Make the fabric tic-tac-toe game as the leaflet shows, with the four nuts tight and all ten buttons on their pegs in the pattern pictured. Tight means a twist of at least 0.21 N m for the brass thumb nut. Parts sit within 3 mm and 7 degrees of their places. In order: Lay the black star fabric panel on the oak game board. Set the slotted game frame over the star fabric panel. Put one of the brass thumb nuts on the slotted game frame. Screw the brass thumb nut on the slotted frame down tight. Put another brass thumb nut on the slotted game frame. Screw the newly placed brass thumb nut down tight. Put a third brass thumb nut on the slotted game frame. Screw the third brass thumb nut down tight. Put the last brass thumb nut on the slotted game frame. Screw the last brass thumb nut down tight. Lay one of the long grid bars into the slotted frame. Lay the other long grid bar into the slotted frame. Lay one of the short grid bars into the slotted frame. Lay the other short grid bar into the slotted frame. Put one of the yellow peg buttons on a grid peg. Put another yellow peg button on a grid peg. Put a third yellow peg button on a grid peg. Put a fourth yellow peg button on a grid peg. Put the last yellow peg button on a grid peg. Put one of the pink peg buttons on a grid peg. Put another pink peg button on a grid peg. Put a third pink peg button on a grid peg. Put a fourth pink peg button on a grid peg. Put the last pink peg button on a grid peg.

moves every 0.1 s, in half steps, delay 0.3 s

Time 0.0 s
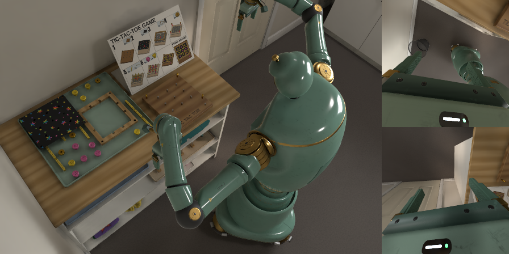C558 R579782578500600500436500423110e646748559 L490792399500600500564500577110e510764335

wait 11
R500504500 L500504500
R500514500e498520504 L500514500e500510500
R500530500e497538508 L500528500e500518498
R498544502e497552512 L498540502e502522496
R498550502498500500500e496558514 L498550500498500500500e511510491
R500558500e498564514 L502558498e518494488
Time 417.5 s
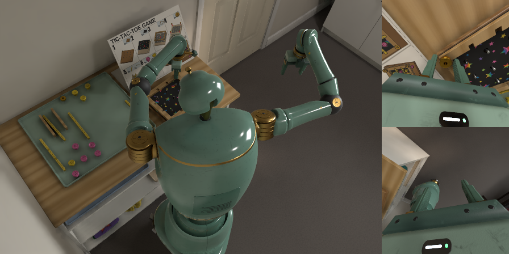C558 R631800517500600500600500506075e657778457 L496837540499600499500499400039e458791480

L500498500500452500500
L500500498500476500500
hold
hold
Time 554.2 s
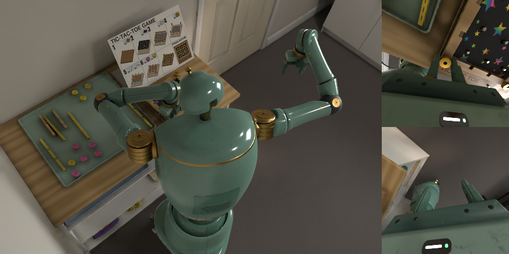C558 R631800517500600500600500506075e657779458 L490836471500600500557499582026e421800465

hold
L500498500
hold
hold
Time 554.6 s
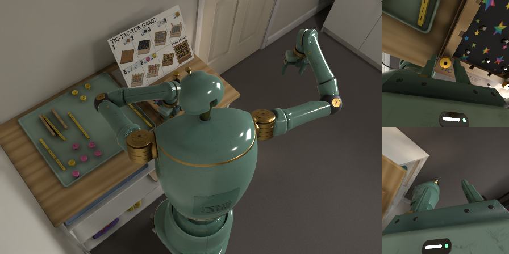C558 R631800517500600500600500506075e657779458 L490836471500600500558500582041e421800465

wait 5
L500500498500486500500
L500500498500462500500
L500498498500444500500
L500498500500436500500
L500498500500436500500
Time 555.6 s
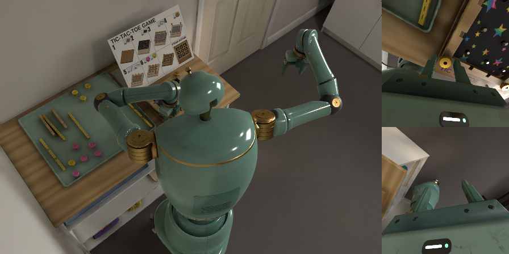C558 R631800517500600500600500506075e657779458 L491836471500600500551500586041e421800465

L500500500500436500500
L500498500500438500500
L500498500500438500500
L500498498500438500500
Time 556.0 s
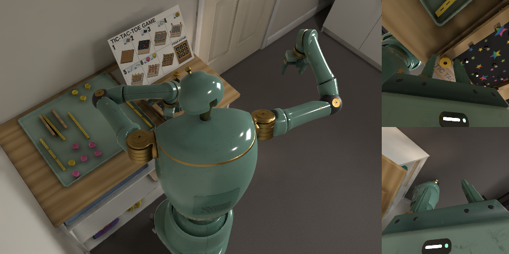C558 R631800517500600500600500506075e657779458 L491836471500600500508500600041e420795466

L502500498500436500500
L502500498500436500500
L500498500500438500500
L500498500500438500500
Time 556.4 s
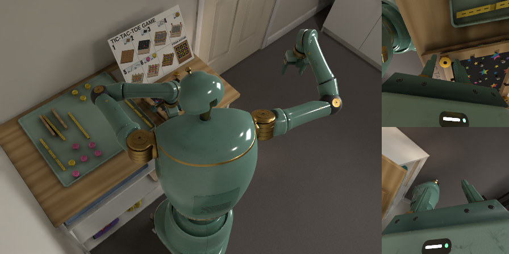C558 R631800517500600500600500506075e657779458 L491836471500600500463500593041e419789466

L500498498500438500500
L500500498500438500500
L500498498502436500500
L498498498500436500500
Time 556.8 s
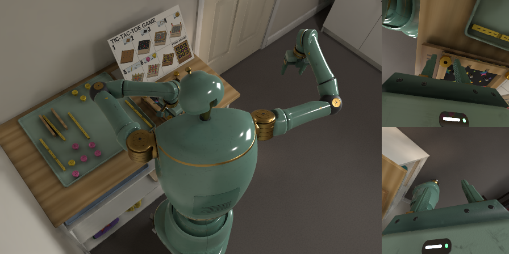C558 R631800517500600500600500506075e657779458 L491836471500600500425500566041e419783466

L500498498500438500500
L500500500500438500500
L500500500500438500500
L498498498500436500500
